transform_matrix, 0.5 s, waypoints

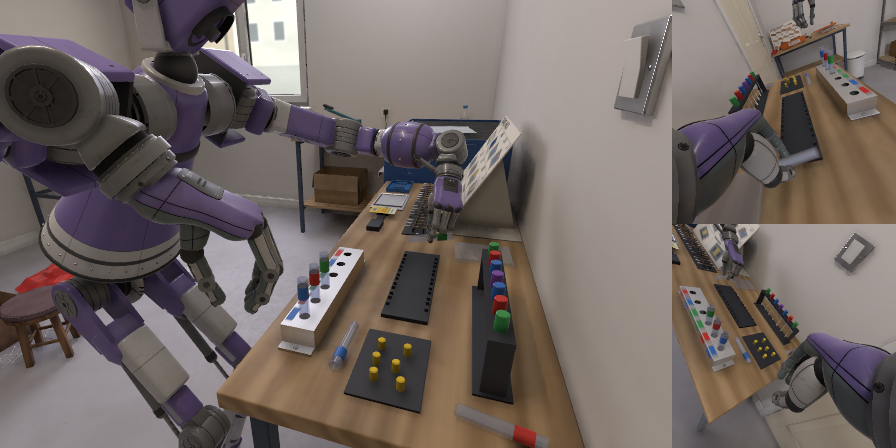R 376 -286 984, 0 0 -100, 87 50 0, 19, tips 15 30 125, 21 64 125, 4 64 125, -12 64 122. L 537 241 847, -19 -13 -97, -27 96 -8, 5, tips 15 -32 124, 16 -60 125, 6 -44 70, -10 -41 61. Base. Camera 588 -564 1190, -31 88 -37, 95 32 -2
right matrix: -0.498 0.867 0.004 0.376 0.867 0.498 0.001 -0.286 -0.001 0.005 -1.000 0.984; gripper: 0.019; thumb: 0.015 0.030 0.125; index: 0.021 0.064 0.125; middle: 0.004 0.064 0.125; ring: -0.012 0.064 0.122
left matrix: -0.944 -0.266 -0.194 0.537 -0.244 0.961 -0.131 0.241 0.221 -0.076 -0.972 0.847; gripper: 0.005; thumb: 0.015 -0.032 0.124; index: 0.016 -0.060 0.125; middle: 0.006 -0.044 0.070; ring: -0.010 -0.041 0.061
base: 0.000 0.000 0.000

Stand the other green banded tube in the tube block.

right matrix: -0.498 0.867 0.004 0.376 0.867 0.498 0.001 -0.286 -0.001 0.004 -1.000 0.984; thumb: 0.015 0.029 0.125
left matrix: -0.998 -0.014 0.067 0.506 -0.029 0.973 -0.228 0.201 -0.062 -0.230 -0.971 0.875; gripper: 0.000; thumb: 0.016 -0.039 0.122; index: 0.017 -0.053 0.123; middle: 0.006 -0.044 0.064; ring: -0.010 -0.042 0.057
